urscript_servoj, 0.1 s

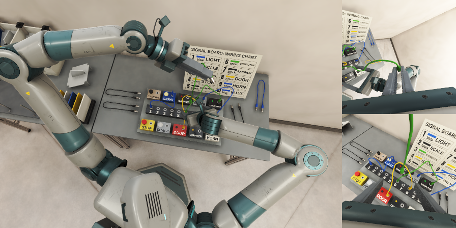R joints 106 28 -91 131 -106 68 -116, 515 27 255, 40 41 -82, 71 -70 0, 100. L joints -21 142 56 108 -15 36 -128, 508 15 607, 30 -81 -51, 0 -53 85, 13. Torso joints 713. Base. Camera 150 -53 1157, 30 17 -94, 50 -87 0
servoj([1.8458, 0.4953, -1.5864, 2.2912, -1.8561, 1.1885, -2.0258]) # right
rq_move(55) # right
servoj([-0.3637, 2.4748, 0.9723, 1.8851, -0.2564, 0.6252, -2.2410]) # left
rq_move(230) # left
set_torso([0.713])
set_base([0.000, 0.000, 0.0000])

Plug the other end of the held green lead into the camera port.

servoj([1.8468, 0.4653, -1.5844, 2.2292, -1.8407, 1.1809, -2.0594]) # right
rq_move(255) # left
set_base([0.000, 0.000, 0.0003])
